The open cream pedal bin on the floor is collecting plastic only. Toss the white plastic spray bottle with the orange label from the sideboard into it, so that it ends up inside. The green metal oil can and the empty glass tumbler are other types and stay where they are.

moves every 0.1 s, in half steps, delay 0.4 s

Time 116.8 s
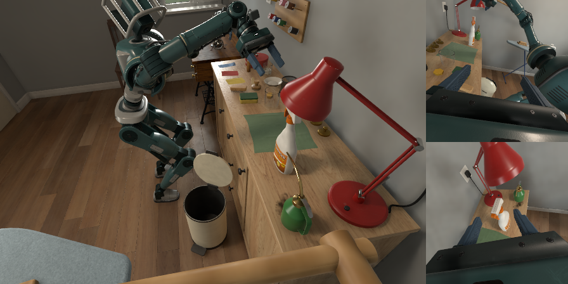C541 R543581418542560432413505451070e450570431 L505599578489523403401489508110e459638649

R530534493
R518520498
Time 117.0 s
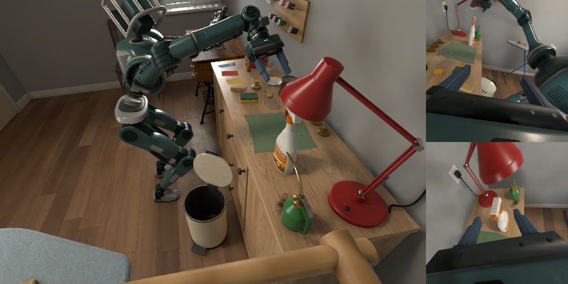C541 R548587416531563429408502462070e458568437 L505599578489523403401489508110e459638649

R506508500
hold
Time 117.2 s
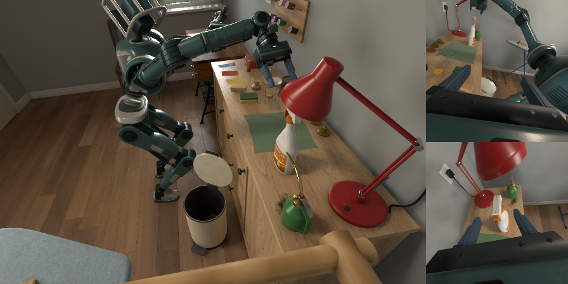C541 R552592414524564427405501469070e464569442 L505599578489523403401489508110e459638649

hold
R501502497
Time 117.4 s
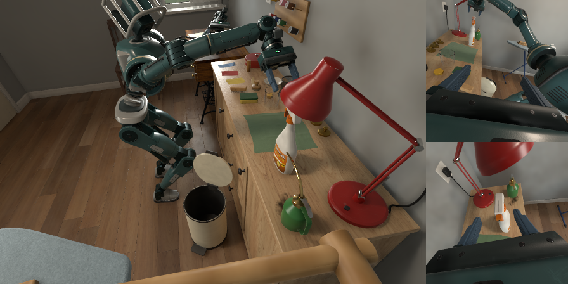C541 R555595414523564427405500470070e468570445 L505599578489523403401489508110e459638649

R502510489500504500500
R504522475500508500500
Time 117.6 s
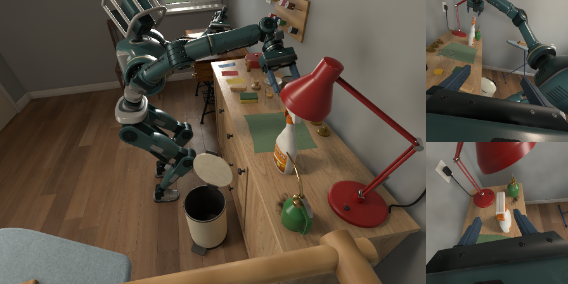C541 R555595414523564427405500470070e469571445 L505599578489523403401489508110e459638649

R505534462500514500500
R505540451500520500485
R505542449500520500500
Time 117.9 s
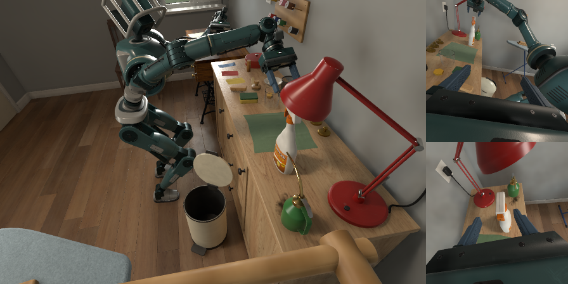C541 R555596414523564427405500470070e469571445 L505599578489523403401489508110e459638649

R505540451500518500500
R504532460499512498500
